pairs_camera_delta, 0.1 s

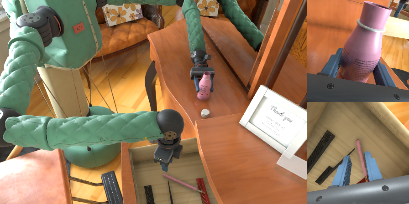R 48 214 843, 2 72 69, 44 -63 64, 28. L 247 -61 1169, 3 84 -54, -100 2 -3, 55. Camera 841, 1 -71 -71

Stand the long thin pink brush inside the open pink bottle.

R: position x=+0 y=+0 z=+1 | L: position x=+0 y=+0 z=+0 grip=-10
